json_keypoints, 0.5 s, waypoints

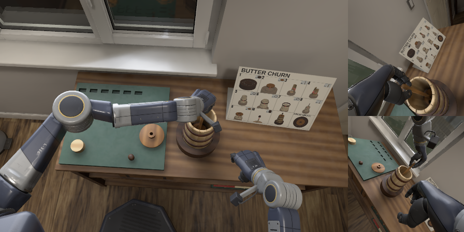R 396 -361 353, 1 0 -100, 83 56 1, 29, tips 15 17 124, 15 77 125, 6 44 74, -10 40 66, -21 39 59. L 584 -208 333, 3 1 -100, -92 40 -2, 4, tips 15 -35 124, 24 -55 125, 6 -53 125, -10 -43 56, -22 -42 51. Base. Camera 187 -196 1195, 37 10 -92, 26 -97 0
{"right": {"points": [395.6, -361.2, 473.4, 376.2, -374.7, 353.2, 416.7, -347.6, 353.5], "thumb": [15.4, 16.6, 123.7], "index": [15.2, 77.0, 125.2], "middle": [6.4, 43.5, 74.4], "ring": [-9.9, 40.2, 66.0], "little": [-21.5, 39.0, 59.3]}, "left": {"points": [580.7, -209.5, 453.3, 572.9, -203.5, 333.2, 594.8, -213.0, 333.6], "thumb": [15.0, -34.8, 124.1], "index": [24.2, -55.0, 125.3], "middle": [5.7, -52.6, 124.7], "ring": [-9.8, -43.0, 55.6], "little": [-22.0, -42.4, 50.6]}, "base": [0.0, 0.0, 0.000]}

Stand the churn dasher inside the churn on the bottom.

{"right": {"points": [395.6, -361.3, 473.3, 376.2, -374.8, 353.2, 416.7, -347.7, 353.5], "thumb": [15.5, 16.4, 123.8], "index": [15.2, 76.9, 125.2], "middle": [6.4, 43.6, 73.9], "ring": [-10.0, 40.3, 66.1], "little": [-21.3, 39.0, 59.3]}, "left": {"points": [581.9, -208.6, 451.0, 575.9, -203.3, 330.8, 594.2, -211.3, 331.2], "thumb": [16.3, -41.8, 122.3], "index": [22.7, -50.4, 123.8], "middle": [6.4, -50.8, 124.2], "ring": [-10.1, -42.4, 56.0], "little": [-21.7, -42.4, 50.6]}, "base": [-0.1, 0.1, 0.000]}
